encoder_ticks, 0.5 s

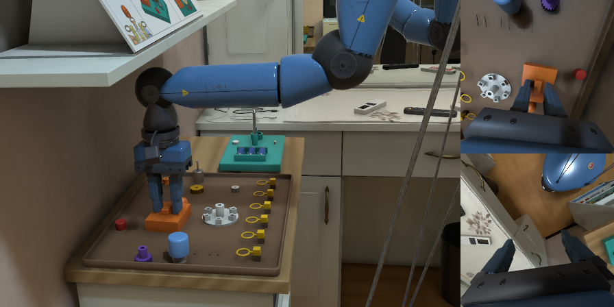R joints 35 -6 118 0 -112 -35, 334 -391 157, 0 0 -100, 0 100 0, 94. L joints 20 11 77 0 -88 -95, 479 360 41, 0 0 -100, 97 26 0, 28. Torso joints 845. Base. Camera -92 1110 481, 47 -81 -34, -87 -48 -5
2442,1982,3390,2048,772,1654,94,2275,2178,2923,2048,1042,968,28,845,0,0,2048

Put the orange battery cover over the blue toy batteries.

2442,1982,3390,2048,772,1654,94,2275,2179,2922,2048,1043,968,0,845,0,0,2048
